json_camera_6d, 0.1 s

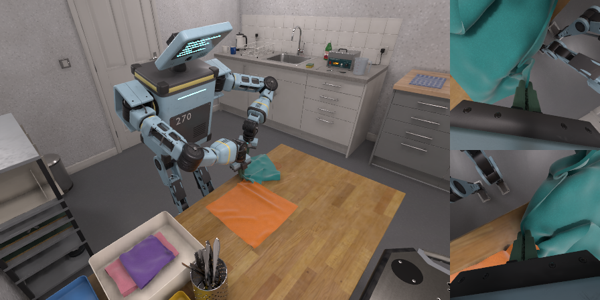R 95 140 1382, 13 76 63, 83 -43 35, 3. L 129 30 1502, -6 78 62, -97 -20 15, 3. Base. Camera 1651, -4 -84 -54
{"right": {"position": [0.095, 0.140, 1.382], "rotation": [-0.546, -0.479, 0.688, 0.828, -0.435, 0.355], "gripper": 0.003}, "left": {"position": [0.129, 0.030, 1.502], "rotation": [-0.242, 0.589, -0.771, -0.968, -0.197, 0.153], "gripper": 0.003}, "base": [0.000, 0.000, 0.000]}

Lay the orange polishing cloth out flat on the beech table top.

{"right": {"position": [0.092, 0.144, 1.379], "rotation": [-0.614, -0.451, 0.648, 0.767, -0.534, 0.355], "gripper": 0.002}, "left": {"position": [0.129, 0.029, 1.502], "rotation": [-0.240, 0.590, -0.771, -0.969, -0.194, 0.153], "gripper": 0.000}, "base": [0.000, 0.000, 0.000]}
